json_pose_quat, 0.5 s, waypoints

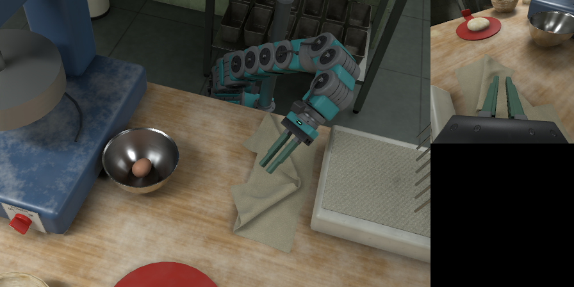R 619 246 954, 66 -44 -61, -62 -77 -12, 15. Camera 1330 273 1878, -62 -14 -77, -28 96 5
{"arm": {"position": [0.619, 0.246, 0.954], "rotation": [0.094, 0.838, -0.324, 0.430], "gripper": 0.015}}

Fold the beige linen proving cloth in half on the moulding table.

{"arm": {"position": [0.626, 0.215, 0.952], "rotation": [0.153, 0.757, -0.432, 0.466]}}
